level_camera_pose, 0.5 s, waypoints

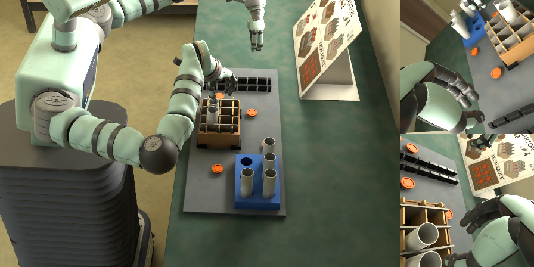R 43 979 1206, 0 100 -3, 76 1 65, 40, tips 13 13 104, 20 66 105, 5 66 105. L 152 972 1438, 0 100 0, -20 0 98, 12, tips 12 -27 104, 20 -52 105, 5 -52 105. Base. Camera 1146, -1 68 73, 100 2 0
R511745552500600497576501565040t500500500i500500500m500500500 L538743610500600500480500598012t500500500i500500500m500500500 B500500500

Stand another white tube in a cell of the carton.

R538745520500600500575500566040 L538743609500600500480500598013i500499500
